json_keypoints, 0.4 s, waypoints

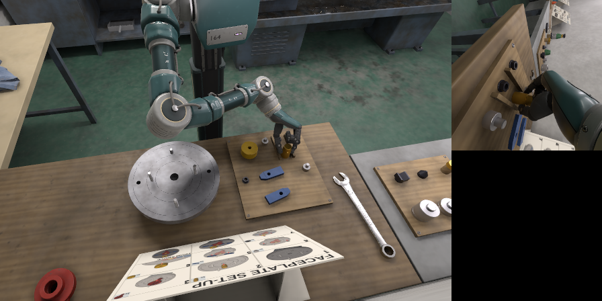R 425 138 31, 68 -20 -71, 28 96 0, 13, tips 15 26 124, 16 64 125, 6 44 72, -10 40 64, -21 39 57. Base. Camera 839 -230 734, -55 19 -82, 30 95 2
{"arm": {"points": [343.5, 162.1, 116.3, 419.9, 122.0, 31.4, 429.3, 153.8, 31.3], "thumb": [15.1, 25.6, 124.1], "index": [15.8, 64.1, 125.4], "middle": [6.3, 43.5, 71.6], "ring": [-9.8, 40.1, 63.7], "little": [-20.9, 39.0, 57.1]}, "base": [0.0, 0.0, 0.000]}

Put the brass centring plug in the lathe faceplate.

{"arm": {"points": [343.2, 162.2, 119.2, 421.5, 128.4, 34.1, 427.2, 147.6, 34.1], "thumb": [17.0, 45.0, 118.6], "index": [19.1, 44.2, 118.7], "middle": [6.3, 43.6, 66.7], "ring": [-9.7, 40.1, 58.9], "little": [-20.8, 39.9, 53.4]}}
